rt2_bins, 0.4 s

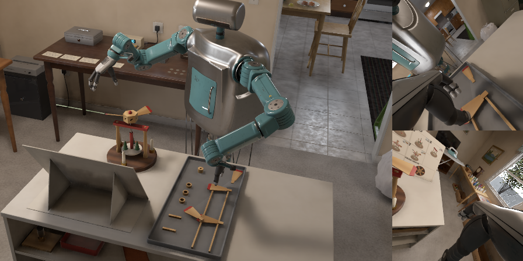R 484 -295 230, 0 0 -100, 100 0 0, 96, tips 15 -12 123, 21 106 124, 4 106 125. L 300 384 70, -1 -1 -100, 76 65 -1, 45, tips 15 -17 125, 21 -77 126, 4 -77 126. Base. Camera 1205 1465 1157, -50 -69 -53, -83 56 6

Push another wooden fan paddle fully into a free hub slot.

0 128 128 128 128 128 128 0 128 128 128 128 128 128 128 128 128 127 129 97 129 126 128 137 128 128 128 128 128 128 128 128 128 128 128 128
